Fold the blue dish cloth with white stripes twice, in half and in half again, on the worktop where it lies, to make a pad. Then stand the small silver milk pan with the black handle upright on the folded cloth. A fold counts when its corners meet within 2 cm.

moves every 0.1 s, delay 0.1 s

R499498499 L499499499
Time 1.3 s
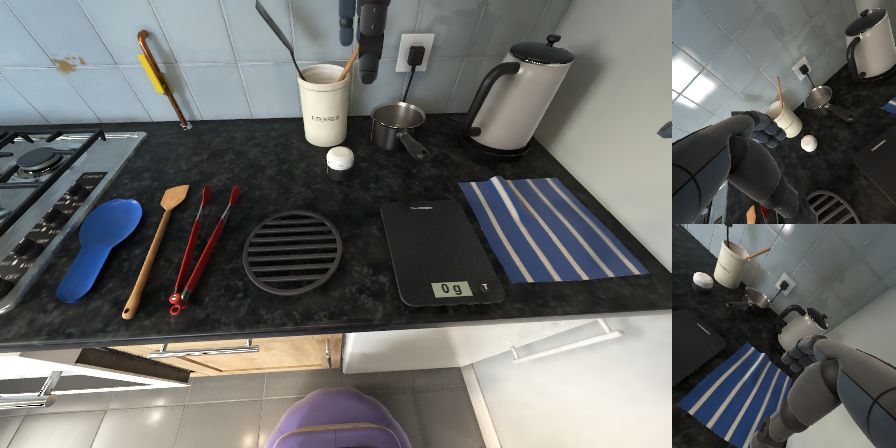C552 R601535300500600501495499600083t517489604i526592607m507592607e635504210 L506519315499600499505499400083t517511604i526408607m507408607e432475277 E497552

E490499
E465496
R499499498 E431493
E402490
E388489
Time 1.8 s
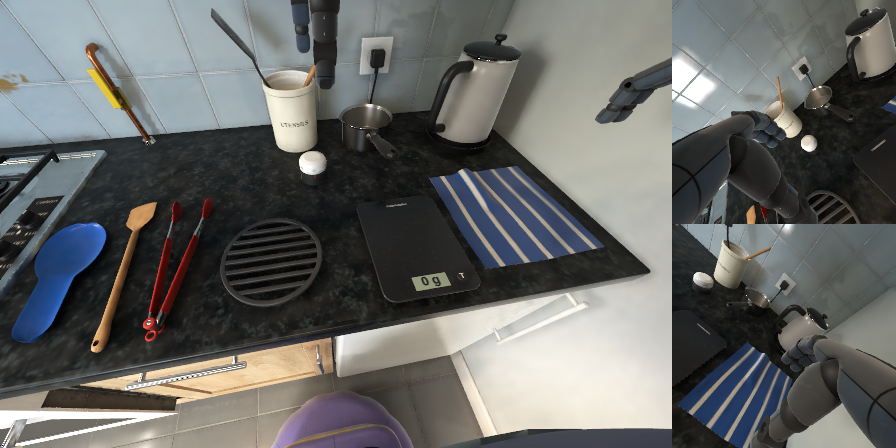C551 R592535312500600500483500599083t517489604i526592607m507592607e636505226 L496519315499600499517499401083t517511604i526408607m507408607e427475268 E487551

L499498498 E393489
E418491
hold
hold
hold
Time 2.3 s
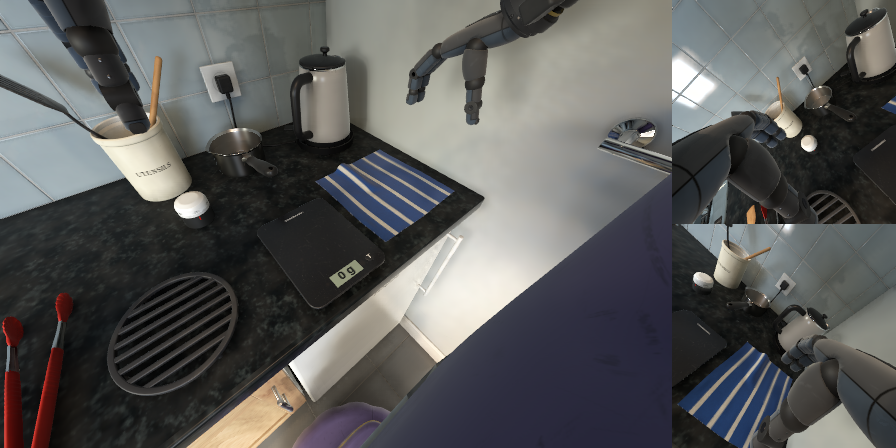C548 R545533344500600500438500578083t517489604i526592607m507592607e625502290 L459517302500600499562499421083t517511604i526408607m507408607e421473227 E461548

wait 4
L500499498
R500498500501500500500
R500497503502501500500e496507499
R501497506503501501500e493514496
R501497509504502501500e490519495
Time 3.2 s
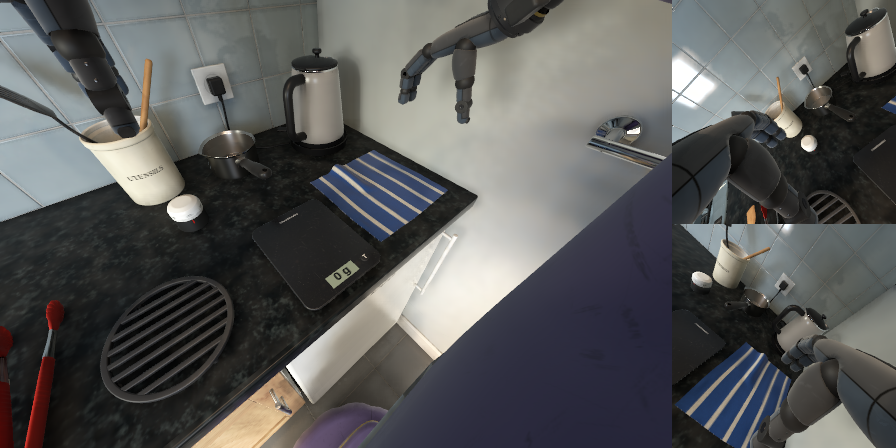C548 R542533346500600502436499577083t517489604i526592607m507592607e622503293 L457517300500600499564499423083t517511604i526408607m507408607e421473225 E460548

R501498511504503501500e486522495
R501498513505504501500e482526493
R502499514505504501500e478529491
R502501513504505500500e474530491
R502504511503505500500e470530490
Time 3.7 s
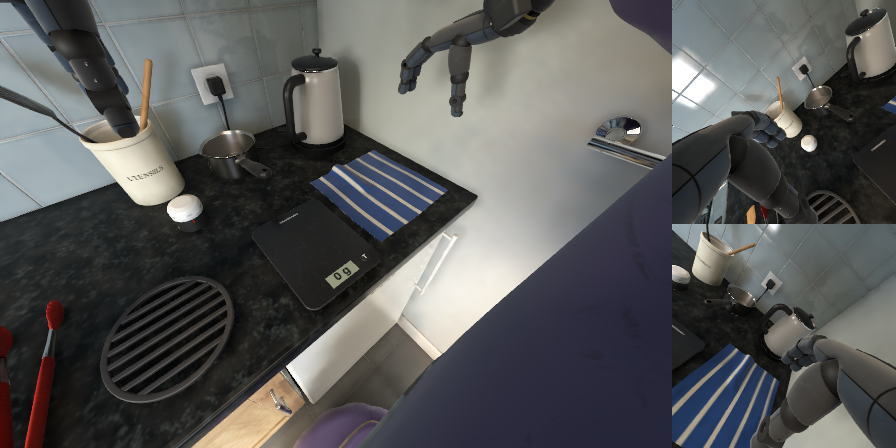C548 R543533353498600509440492580083t517489604i526592607m507592607e615516289 L457517300500600499564499423083t517511604i526408607m507408607e421473225 E460548

R501506510502505500500e466530490
R499508507500505500500e462528490
R497510504499504499500e460524490
R495511501498503499500e460520490
R493513498497503499500e460517491
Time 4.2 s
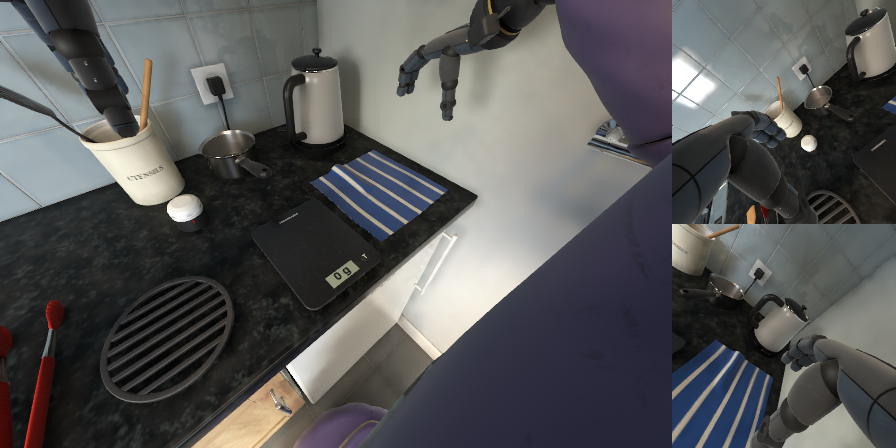C548 R543536359498599511448490585083t517489604i526592607m507592607e596531283 L457517300500600499564499423083t517511604i526408607m507408607e421473225 E460548

R492512496496502500500e462514492
R491511494495501500500e466510493
R491509494496501499500e471507494
R491507494497500499500e476504495
R493505494497500500500e482503496
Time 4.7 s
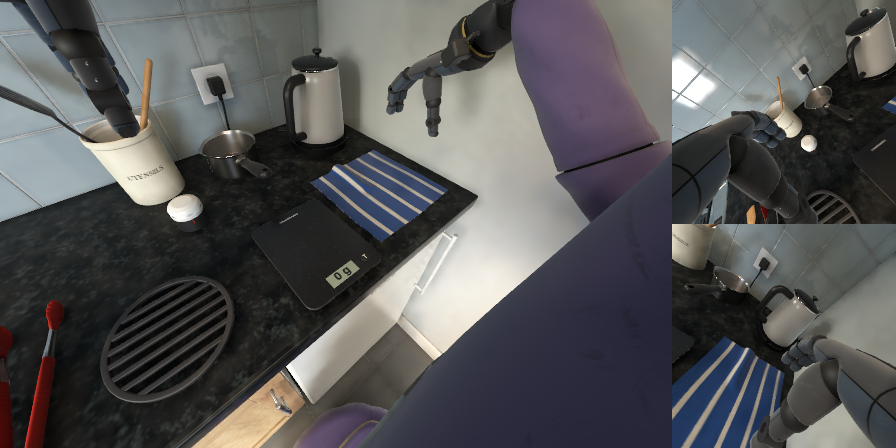C548 R539544358499600504450497587083t517489604i526592607m507592607e578538278 L457517300500600499564499423083t517511604i526408607m507408607e421473225 E460548

R496502496498500500500e489501498
hold
hold
hold
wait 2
R500497497
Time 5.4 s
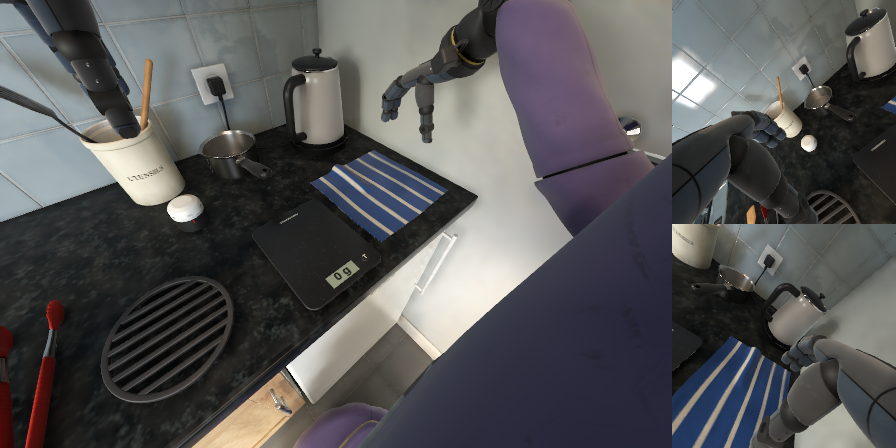C548 R537546356500600500450500587083t517489604i526592607m507592607e573539277 L457517300500600499564499423083t517511604i526408607m507408607e421473225 E460548

hold
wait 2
R500499498 L500500498
R500503498e503504502 L500504498e499499500
R499510498e506511503 L500510498e499501501
R500517499e508517504 L500516499e499507502
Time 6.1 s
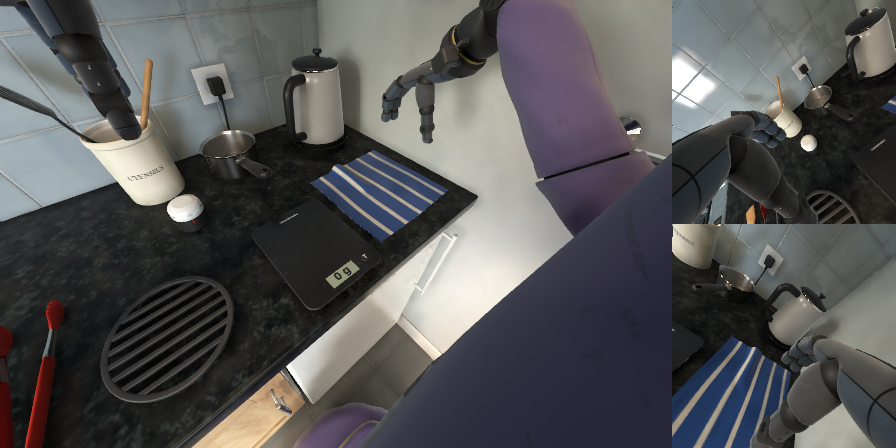C548 R537546356500600500450500587083t517489604i526592607m507592607e574539277 L457517300500600499564499423083t517511604i526408607m507408607e421472225 E460548

R500522499e508520503 L500522499e499512502
R500525499e508521502 L500525499e499515502
R500523498e506521502 L500524498e499517502
R500521498e505521502 L500521498e499517502
R500520498e504520503 L500521498e499517502
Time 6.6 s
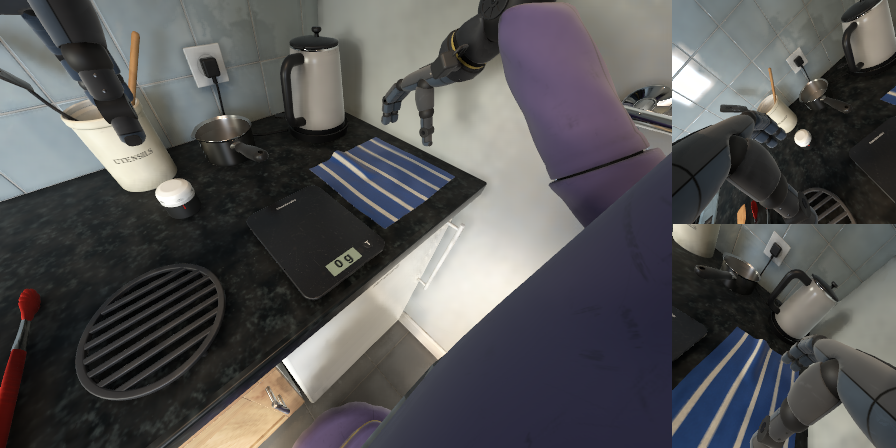C548 R533552353500600500450500587083t517489604i526592607m507592607e574543275 L453523297500600499564499423083t517511604i526408607m507408607e417472223 E460548

R500520499e504520503 L500520498e499517502
R500519499e503520503 L501519499e499517502
R500519499e504520503 L500519499e499517502
R500519498e504520503 L500519498e498517502
R500520498e505520503 L500520498e498517502
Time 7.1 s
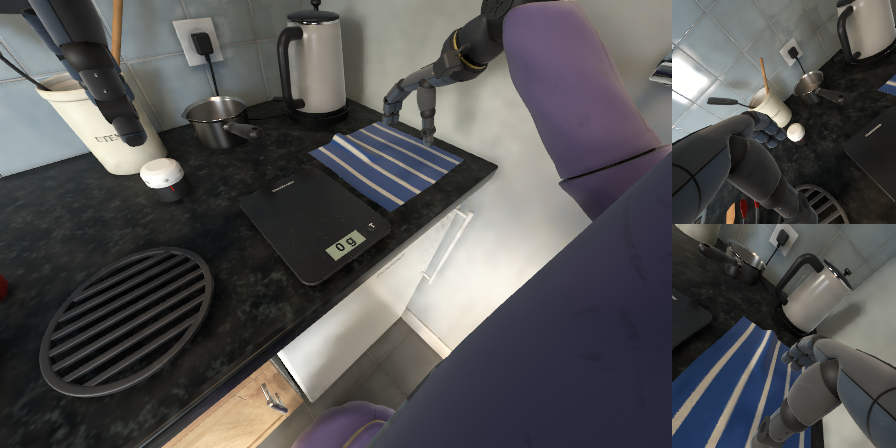C549 R536552359500600500450500587083t517489604i526592607m507592607e580543281 L456523303500600499564499423083t517511604i526408607m507408607e419470230 E460548

R500519498e506519504 L500519498e498516503
R500515499e506518506 L500516498e498514502
R500508499e506514507 L500508498e498509502
Re505505505 Le499502501
hold
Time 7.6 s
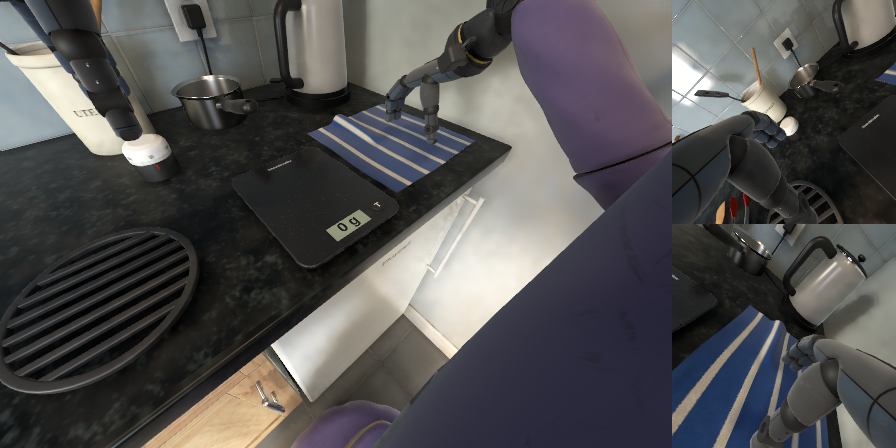C549 R534551356500600500450500587083t517489604i526592607m507592607e582542281 L455522300500600499564499423083t517511604i526408607m507408607e417466228 E460548

hold
hold
L500500499
R500502499t500504501i500495500m500495500
R500510498
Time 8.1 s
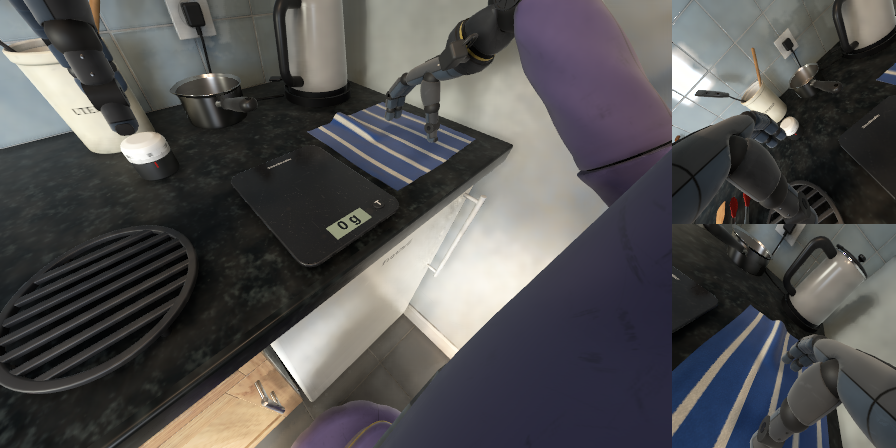C549 R534550356500600500450500587083t517489604i526592607m507592607e583540281 L455521300500600499564499423083t517511604i526408607m507408607e417465228 E460548

R500518498t500508501i500493500m500493500
R500520498t500511503i500491501m500495501
R500516499t500505500i500495500m500495500
R500508499t500505501i500496500m500499500
Rt500516500i500489500m500495500
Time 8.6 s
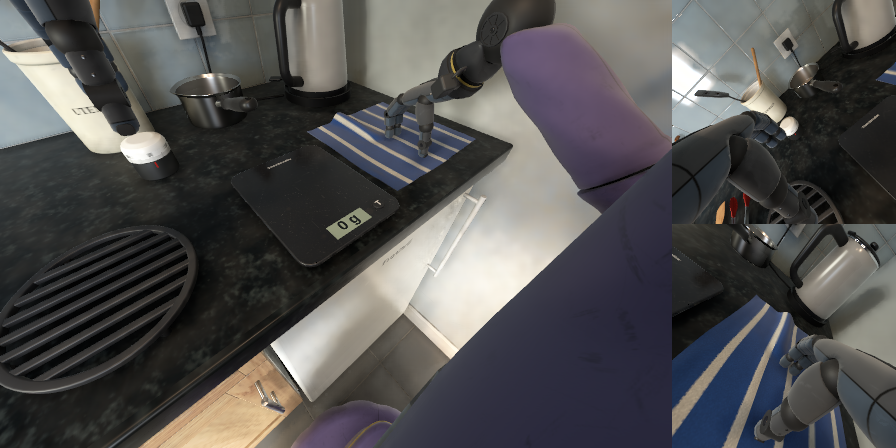C549 R534558356500600500450500587067t517500607i526583607m507583607e583542278 L455521300500600499564499423083t517511604i526408607m507408607e417465228 E460548

Rt500499500i500500499m500501500
R501499497t500507500i500492500m500496500
R503500494t500492499i500502500m500502500
R507500491
R511500486t500493499
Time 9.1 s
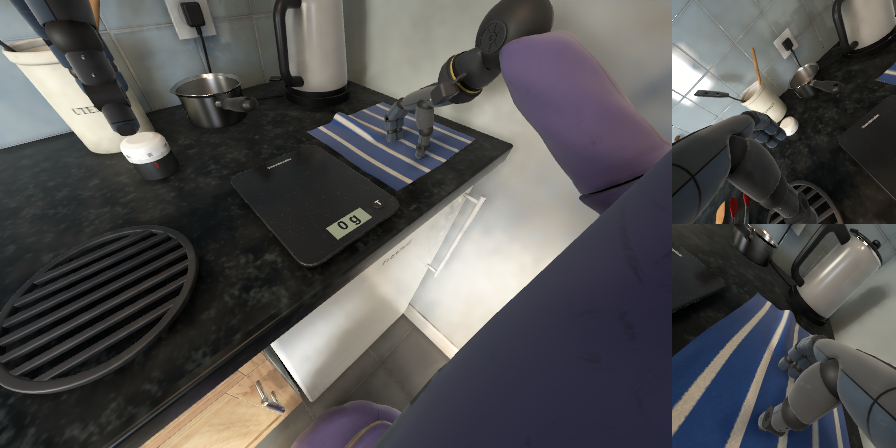C549 R535559355500600500450500587056t517506607i526578607m507578607e584542277 L455521300500600499564499423083t517511604i526408607m507408607e417465228 E460548

R513501483i500502499m500502499
R515501481
R515500480t500502500i500498500m500499500
R515500481t500506500i500494500m500496500
R513500483t500508500i500493500
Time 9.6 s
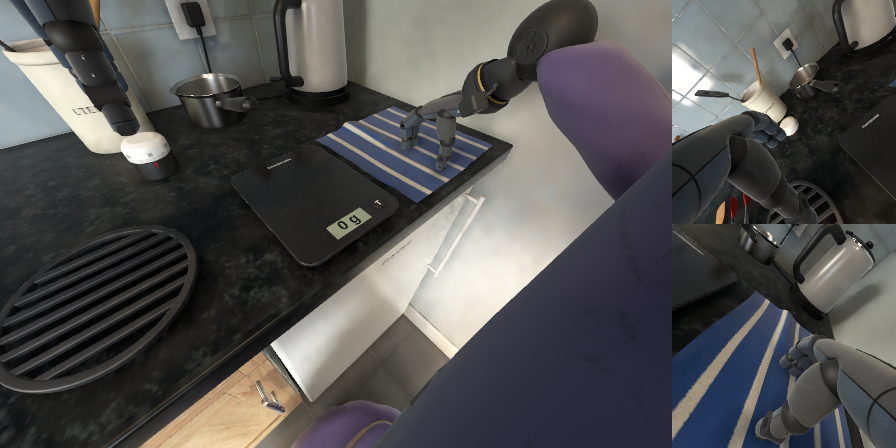C549 R542560347500600500450500587066t517500606i526581606m507582606e590543268 L455521300500600499564499423083t517511604i526408607m507408607e417465228 E460548

R510501487t500505500m500497500
R507501491i500496500m500497500
Ri500496500m500497500
R501501497
hold
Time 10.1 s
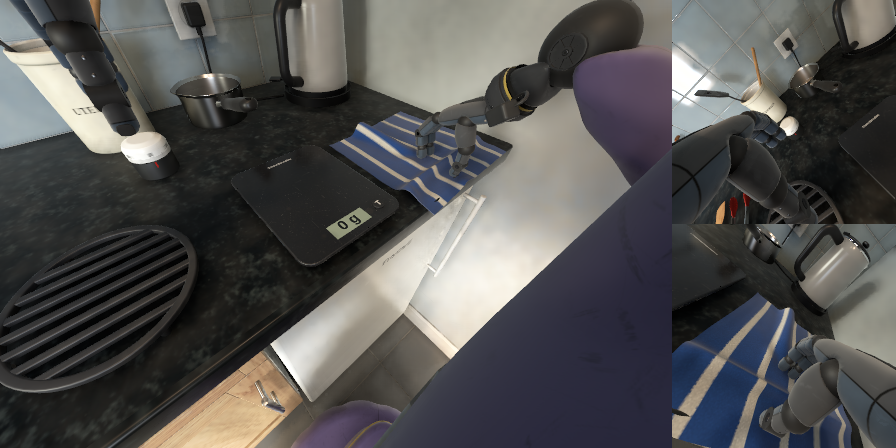C549 R546560342500600500450500587052t517508606i526575606m507575606e594542263 L455521300500600499564499423083t517511604i526408607m507408607e417465228 E460548

Rm500499500
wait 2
R501501498t500496500i500502501m500503501
R502500497t500492500i500507501m500507501
R502500497t500490499i500509500m500509500
R502500497t500492500i500509500m500509500
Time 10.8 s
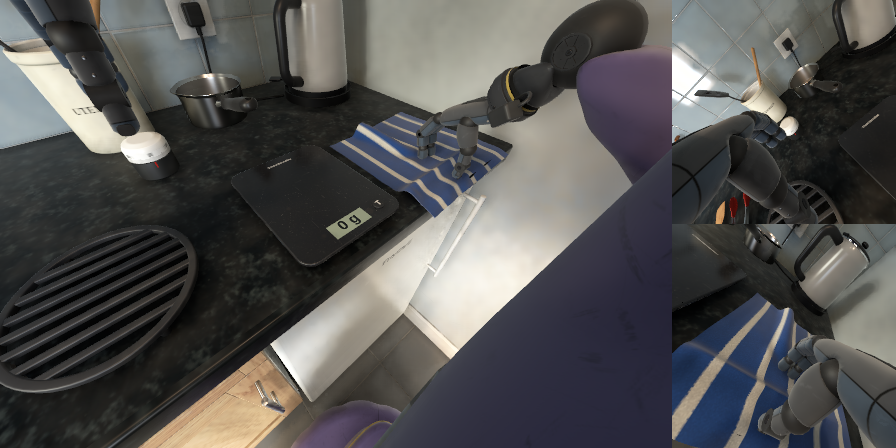C549 R547560341500600500450500587059t517503606i526578607m507578607e594542262 L455521300500600499564499423083t517511604i526408607m507408607e417465228 E460548

R501499497i500507499m500507499
R501499497t500498500
R501498498
R501497498i500499500m500499500
R500495499
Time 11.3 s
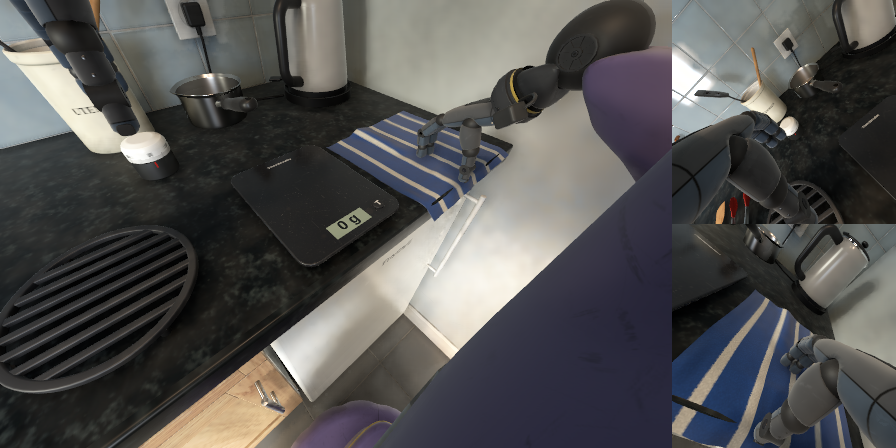C549 R547560341500600500450500587074t517497606i526586606m507586606e595542261 L455521300500600499564499423083t517511604i526408607m507408607e417465228 E460548

R500492499t500501500i500498500
R500489499t500505501i500495501m500497501
R500489499t500501500i500498500m500499500
R500492498i500499500m500499500
Rt500498499
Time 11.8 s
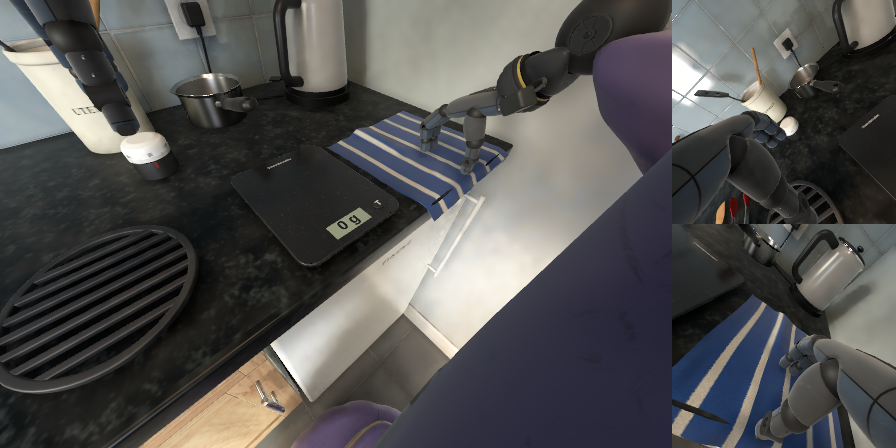C549 R547556341500600500450500587068t517499606i526583607m507583607e595542263 L455521300500600499564499423083t517511604i526408607m507408607e417465228 E460548

hold
R500499499
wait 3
R500499500
hold
hold
